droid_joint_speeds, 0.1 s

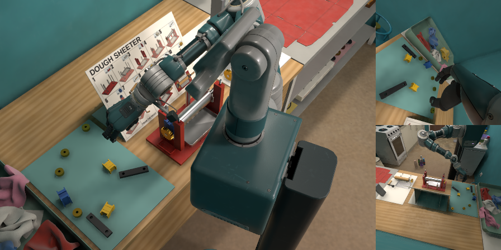R joints 81 68 -106 129 45 -33 6, 448 -123 217, 35 -7 -94, 37 93 6, 43, tips 15 18 124, 24 76 125, 6 76 126, -10 40 66, -21 39 60. Torso joints 845. Base. Camera -39 460 1220, 25 -55 -80, -91 -41 0

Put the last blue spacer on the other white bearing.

[-0.31, -0.63, 0.30, -0.31, -0.48, -0.31, 0.66, 0.54, 0.000, 0.000, 0.000, 0.000, 0.000, 0.000, 0.000, 0.000, 0.000, 0.000, 0.000, 0.000, 0.000, 0.000, 0.000, 0.000, 0.000, 0.000, 0.00]
